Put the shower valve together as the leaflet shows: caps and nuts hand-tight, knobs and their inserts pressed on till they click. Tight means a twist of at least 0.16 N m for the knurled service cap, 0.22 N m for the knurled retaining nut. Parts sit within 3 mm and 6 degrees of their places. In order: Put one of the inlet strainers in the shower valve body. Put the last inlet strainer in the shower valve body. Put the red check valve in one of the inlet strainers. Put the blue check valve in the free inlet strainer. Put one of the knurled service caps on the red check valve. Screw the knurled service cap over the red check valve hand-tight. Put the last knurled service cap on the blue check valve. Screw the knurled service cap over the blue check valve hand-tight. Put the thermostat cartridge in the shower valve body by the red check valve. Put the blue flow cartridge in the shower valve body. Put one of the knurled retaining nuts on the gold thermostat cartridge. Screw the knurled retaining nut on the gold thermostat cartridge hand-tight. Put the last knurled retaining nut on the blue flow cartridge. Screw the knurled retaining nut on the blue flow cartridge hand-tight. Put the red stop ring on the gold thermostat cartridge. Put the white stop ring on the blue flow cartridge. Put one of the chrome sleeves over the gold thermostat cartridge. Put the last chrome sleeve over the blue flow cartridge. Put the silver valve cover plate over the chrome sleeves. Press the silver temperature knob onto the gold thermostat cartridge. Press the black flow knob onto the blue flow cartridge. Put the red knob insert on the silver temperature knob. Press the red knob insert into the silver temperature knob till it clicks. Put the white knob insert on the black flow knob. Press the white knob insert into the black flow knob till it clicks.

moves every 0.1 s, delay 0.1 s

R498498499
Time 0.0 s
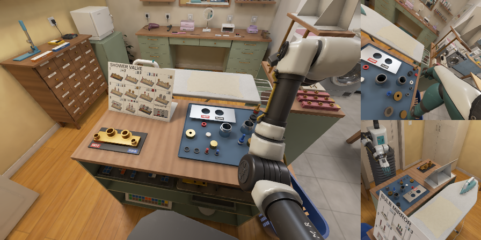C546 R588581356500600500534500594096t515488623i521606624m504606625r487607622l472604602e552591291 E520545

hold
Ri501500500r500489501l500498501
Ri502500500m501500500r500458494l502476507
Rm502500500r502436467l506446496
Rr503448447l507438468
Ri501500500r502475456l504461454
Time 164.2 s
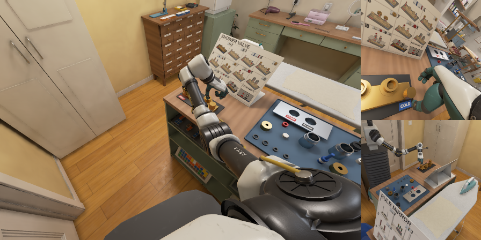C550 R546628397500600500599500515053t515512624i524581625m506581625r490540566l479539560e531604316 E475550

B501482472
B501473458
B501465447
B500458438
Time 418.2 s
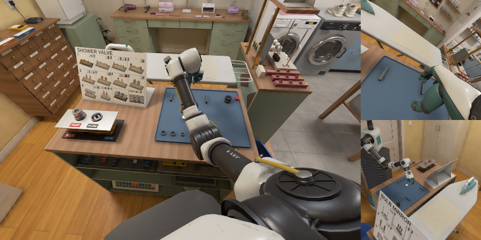C550 R519618408500600500528500596058t515510625i524583625m506583625r490541566l478539559e529605314 E475550

R553497507
R554498507500499500500
R553498508
R553497508
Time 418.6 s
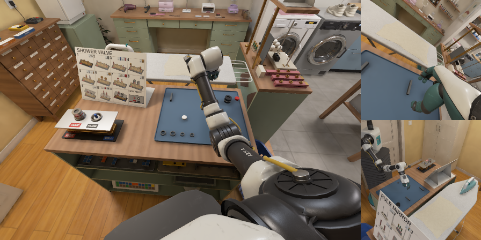C550 R540618411500600500527500596058t515510625i524584625m506583625r490541566l478539559e546604316 E475550

R553497508501499500500
R554498508
R553499507
R551503507500499499500
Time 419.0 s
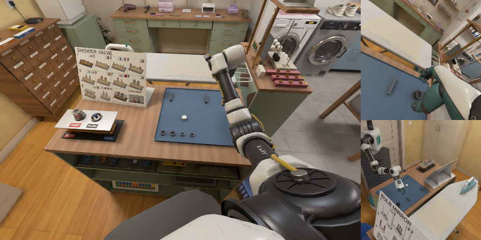C550 R561618415500600500526500597058t515510625i524584625m506583625r490541566l478539559e561599317 E475550

R545509506
R530522504
R515534501
R504541499
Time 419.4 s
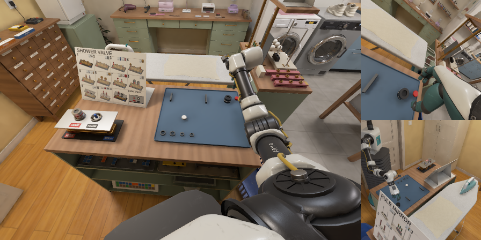C550 R576627418500600500525500597058t515510625i524584625m506583625r490541566l478539559e567597316 E475550

R500540498
R499532498
R499523498
R500511499
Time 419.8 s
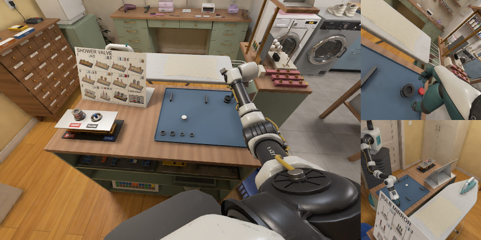C550 R577640418500600500525500597058t515510625i524584625m506583625r490541566l478539559e565600314 E475550

R500505498
hold
hold
hold
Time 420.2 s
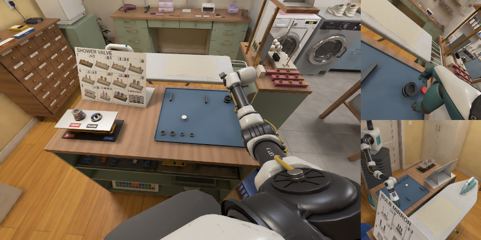C550 R577642418500600500525500597058t515510625i524584625m506583625r490541566l478539559e565601314 E475550

R494502501
R490508502500500501500
R490514502
R494516500
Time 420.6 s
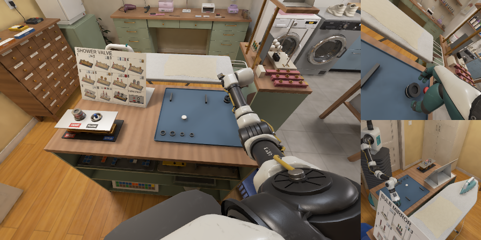C550 R574646419499600500525500597058t515510625i524584625m506583625r490541566l478539559e562601315 E475550

R497515499
R499511498
R500505498
hold
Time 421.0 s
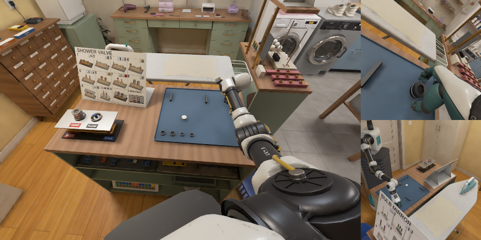C550 R574651419499600500525500597058t515510625i524584625m506583625r490541566l478539559e560602315 E475550

hold
Rt500505500i500495500m500495500
hold
Ri500495500m500495500
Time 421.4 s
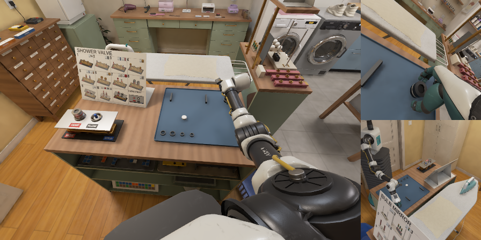C550 R574651419499600500525500597052t515513625i524580625m506580625r490541566l478539559e560602315 E475550

Rt500504500i500495500m500495500
Rt500504500i500495500m500495500
Rt500504500i500495500m500495500
Rt500504500i500495500m500495500
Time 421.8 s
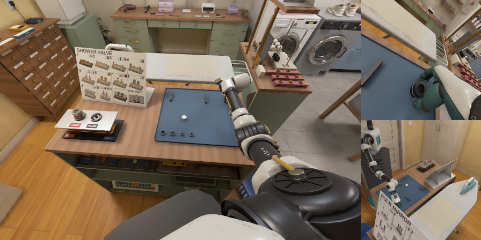C550 R574651419499600500525500597042t515518625i524574625m506574625r490541566l478539559e560602315 E475550

Rt500504500i500495500m500495500
Rt500505500i500495500m500498500
Rt500501500i500499500
Rt500513497i499494499m500494498r500500498l501501499
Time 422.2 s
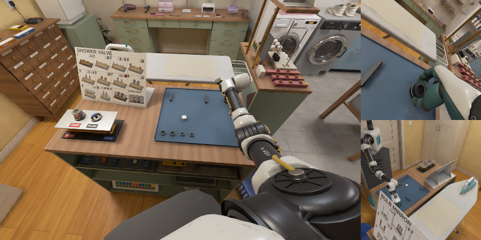C550 R574651419499600500525500597037t515519625i524571626m506572626r490541566l478539559e560602315 E475550

Rt502525493i498488497m500488496r500500497l501501497
Rt503533489i498484495m500484494
Ri498484495r500500497
Rt503532490i498482495m500482494r500500497l501500498
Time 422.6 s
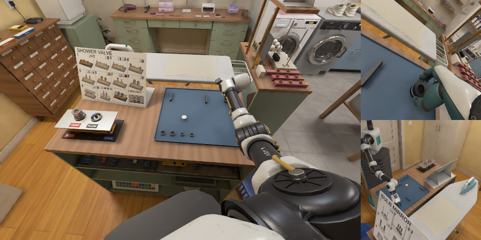C550 R574651419499600500525500597034t515522624i524571625m506571625r490541563l479540556e560602315 E475550

Rl501501498
Rr500500497l500501498
Rt503533489m499483494l500500498
Rr500501497l500500498
hold
